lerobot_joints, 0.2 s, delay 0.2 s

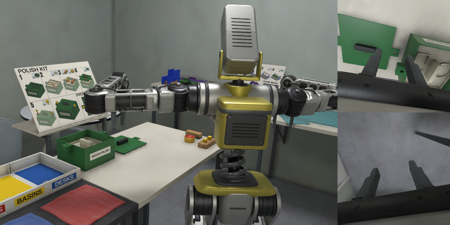R joints 119 84 -110 141 -81 93 -98, 271 -287 163, 0 0 -100, 42 91 0, 60. L joints 100 103 -94 117 -90 97 -113, 283 472 146, -1 1 -100, -81 59 1, 47. Torso joints 430. Base. Camera -1132 303 610, 96 -4 -27, -3 -100 4
{"right_j1.pos": 119.1, "right_j2.pos": 84.2, "right_j3.pos": -110.1, "right_j4.pos": 140.9, "right_j5.pos": -81.3, "right_j6.pos": 93.2, "right_j7.pos": -98.4, "right_grip.pos": 54, "left_j1.pos": 100.3, "left_j2.pos": 103.4, "left_j3.pos": -94.3, "left_j4.pos": 116.5, "left_j5.pos": -89.9, "left_j6.pos": 96.7, "left_j7.pos": -113.0, "left_grip.pos": 43, "t1.pos": 429.8, "forward.pos": 0.0, "left.pos": 0.0, "turn_left.pos": 0.0}

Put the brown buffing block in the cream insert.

{"right_j1.pos": 119.1, "right_j2.pos": 84.2, "right_j3.pos": -110.0, "right_j4.pos": 140.9, "right_j5.pos": -81.2, "right_j6.pos": 93.2, "right_j7.pos": -98.4, "right_grip.pos": 54, "left_j1.pos": 98.0, "left_j2.pos": 90.1, "left_j3.pos": -93.8, "left_j4.pos": 119.0, "left_j5.pos": -88.3, "left_j6.pos": 93.7, "left_j7.pos": -97.3, "left_grip.pos": 46, "t1.pos": 429.7, "forward.pos": 0.0, "left.pos": 0.0, "turn_left.pos": 0.0}
